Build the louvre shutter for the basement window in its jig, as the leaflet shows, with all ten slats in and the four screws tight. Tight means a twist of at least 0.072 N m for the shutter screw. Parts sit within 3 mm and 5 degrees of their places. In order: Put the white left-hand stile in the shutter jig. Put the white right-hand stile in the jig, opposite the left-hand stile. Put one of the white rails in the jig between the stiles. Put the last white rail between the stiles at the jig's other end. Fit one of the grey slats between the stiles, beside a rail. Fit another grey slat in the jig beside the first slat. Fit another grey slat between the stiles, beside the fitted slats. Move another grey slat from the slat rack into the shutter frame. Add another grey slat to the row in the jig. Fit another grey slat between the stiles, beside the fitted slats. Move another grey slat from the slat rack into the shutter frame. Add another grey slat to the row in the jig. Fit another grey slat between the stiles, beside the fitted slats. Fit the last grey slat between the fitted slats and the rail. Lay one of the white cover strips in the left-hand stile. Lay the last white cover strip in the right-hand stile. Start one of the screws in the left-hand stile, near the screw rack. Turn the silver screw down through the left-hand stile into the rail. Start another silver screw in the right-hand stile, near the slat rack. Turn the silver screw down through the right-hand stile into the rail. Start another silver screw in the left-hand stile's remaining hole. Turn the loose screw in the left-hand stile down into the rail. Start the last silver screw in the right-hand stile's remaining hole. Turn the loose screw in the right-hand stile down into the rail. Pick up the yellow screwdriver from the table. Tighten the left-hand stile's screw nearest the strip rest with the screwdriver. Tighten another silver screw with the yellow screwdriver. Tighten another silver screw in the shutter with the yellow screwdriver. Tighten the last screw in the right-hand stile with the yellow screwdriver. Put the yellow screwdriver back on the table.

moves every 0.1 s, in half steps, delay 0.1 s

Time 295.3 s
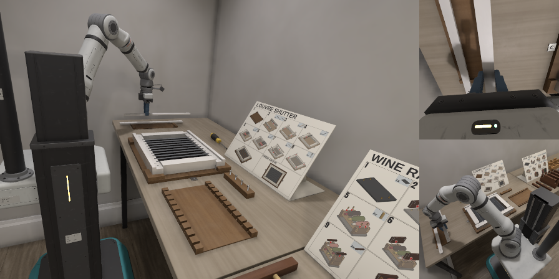C518 R415582603500600501545501410024e389473528

R555478454498526498500
R555490456498532498500
R555494457500536500500
R556498459500538500500
R554498460500538500500
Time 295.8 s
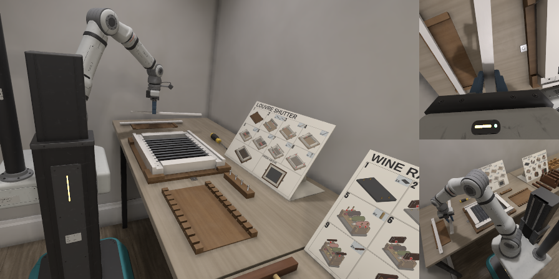C518 R430576590499600500521500402024e393470520

R553498458500536498500
R555496457500536498500
R556496459500538500500
R554496460500538500500
R554496460500538500500
